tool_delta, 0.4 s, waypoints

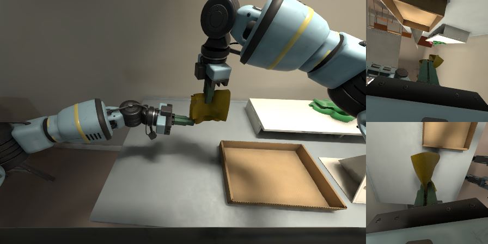R 79 248 349, 0 100 0, 25 0 -97, 5. L 29 340 333, 98 21 3, -3 0 100, 2. Base. Head 0 46. Camera 573, 0 72 70, 100 0 0

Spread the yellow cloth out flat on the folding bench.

R501500497500500500525 L500500500500500500498 B500500500
